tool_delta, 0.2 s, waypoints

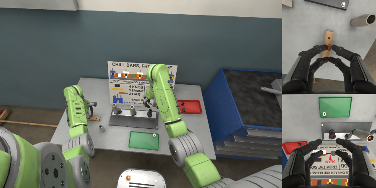R 73 652 385, 0 100 0, -100 0 8, 36, tips 18 -26 146, 18 26 146, -18 26 146, -18 -25 146. L -360 818 399, 0 100 0, 8 0 -100, 9, tips 19 13 146, 18 -12 146, -18 -6 143, -18 6 143. Base. Head 5 55. Camera 1667, 0 82 57, 100 0 0

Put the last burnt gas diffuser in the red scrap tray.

R499514510501499501501t500501500i500500500m500500500r500500500 L500500518501500500491t500492497i500511496m500505498r500495498 B500500500 E504500
